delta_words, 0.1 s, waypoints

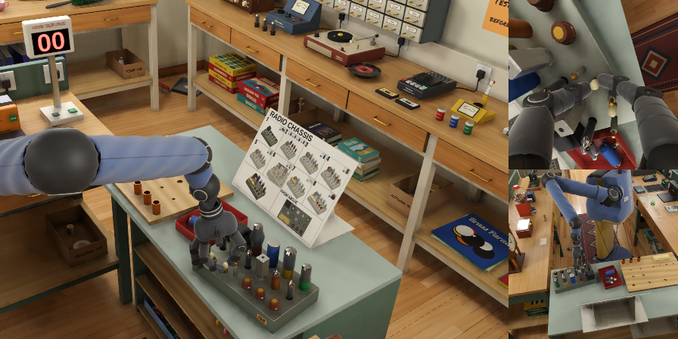R -11 1046 1187, 23 97 7, -96 23 -13, 34, tips 0 -13 174, 15 15 177, -15 72 178. Base. Camera 1127, 3 53 85, 100 -6 0

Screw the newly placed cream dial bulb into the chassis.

R left 1 near 1 ccw 1 open 1t500494500i500504499m500500500 B500500500
